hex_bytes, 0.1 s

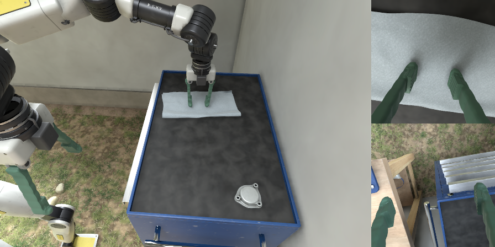R -262 402 221, 0 100 0, 7 0 100, 124. L 52 578 645, -1 100 0, 100 1 2, 50. Camera 599, 0 74 67, 100 0 0

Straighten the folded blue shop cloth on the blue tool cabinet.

80080080080080080000080380381B800800800996
